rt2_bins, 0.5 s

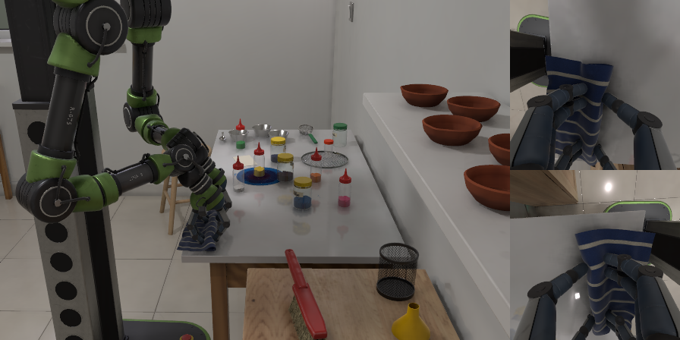R 283 -72 18, 0 0 -100, -100 -8 0, 22, tips 0 -18 144, 12 20 146, -12 20 146. L 275 47 19, 0 0 -100, 100 8 0, 20, tips 0 18 144, 12 -19 145, -12 -19 145. Base. Camera 507 -1347 728, -7 93 -37, 100 7 -1

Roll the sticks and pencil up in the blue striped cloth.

0 128 128 128 128 128 128 245 128 128 128 128 128 128 128 127 128 128 128 128 128 128 128 223 128 127 128 128 129 128 128 129 128 128 128 128
